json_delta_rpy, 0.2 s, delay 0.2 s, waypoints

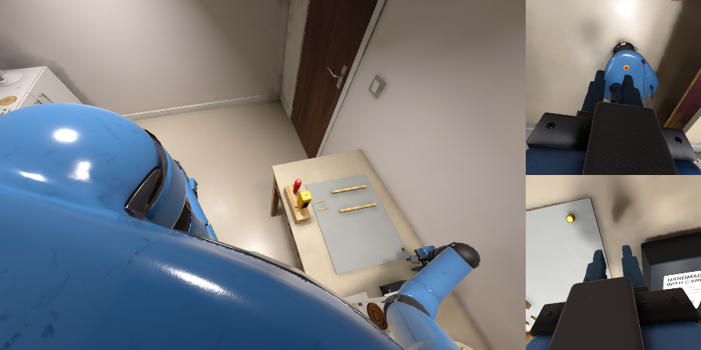R 488 -452 88, 0 0 -100, -74 -67 0, 26. L 216 470 206, 0 0 -100, 64 -77 0, 26. Base. Camera 83 34 948, 45 27 -85, 52 -86 0

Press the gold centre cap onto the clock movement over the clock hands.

{"right": {"position": {"x": 2.8, "y": 1.2, "z": -1.3}, "rotation": {"roll": -0.1, "pitch": -0.2, "yaw": 0.2}}, "left": {"position": {"x": 3.3, "y": 0.5, "z": -1.5}, "rotation": {"roll": 0.0, "pitch": 0.2, "yaw": 0.0}}, "base": {"forward": 50.9, "left": 8.5, "turn_left": -0.1}}
